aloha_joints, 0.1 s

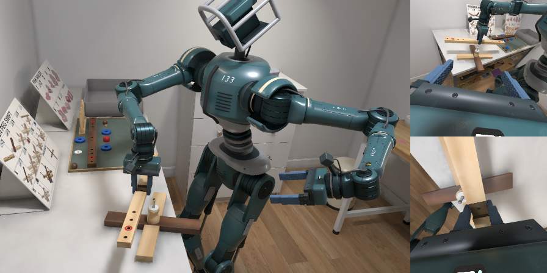R joints 76 3 -89 81 -104 88 25, 434 65 138, 1 0 -100, 80 -60 0, 36. L joints 89 136 -100 113 -24 77 -96, 209 426 302, 49 -79 -37, -85 -53 0, 110. Torso joints 461. Base. Camera 838 882 796, -55 -71 -44, -81 58 10
[1.552, 2.368, -1.752, 1.975, -0.421, 1.348, -1.682, 1.00, 1.326, 0.049, -1.554, 1.410, -1.820, 1.533, 0.429, 0.33, 0.461, 0.000, 0.000, 0.000]

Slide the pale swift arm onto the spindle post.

[1.553, 2.368, -1.752, 1.975, -0.421, 1.349, -1.682, 1.00, 1.328, 0.044, -1.554, 1.403, -1.815, 1.542, 0.436, 0.00, 0.461, 0.000, 0.000, 0.000]
